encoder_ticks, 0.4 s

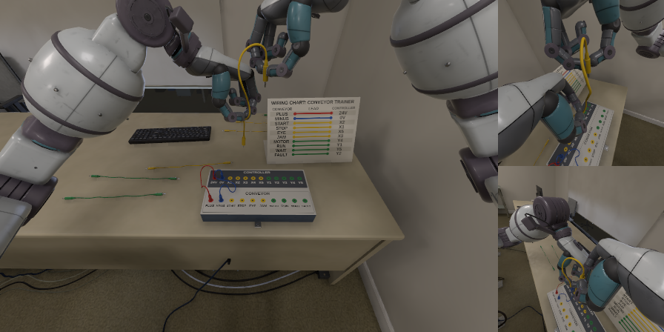R joints 102 38 -38 116 89 -89 37, 611 -32 498, -20 29 -94, 76 65 5, 0, tips 24 43 133, 27 69 135, 9 56 78. L joints 94 38 -43 116 87 -84 31, 619 11 393, -27 -26 -93, -70 72 0, 0, tips 24 -47 133, 28 -64 135, 9 -56 79. Torso joints 415. Base. Head 0 45. Camera 225 0 628, 71 0 -71, 0 -100 0
3210,2478,1618,3369,3065,1032,2474,0,24,43,133,27,69,135,9,56,78,3119,2475,1564,3366,3037,1089,2396,0,24,-47,133,28,-64,135,9,-56,79,415,0,0,2048,2047,2561

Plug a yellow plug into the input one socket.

3217,2473,1617,3365,3066,1029,2478,0,26,54,127,30,57,129,9,56,78,3113,2474,1566,3366,3039,1096,2394,0,25,-52,131,29,-59,133,9,-56,79,414,0,0,2048,2048,2561
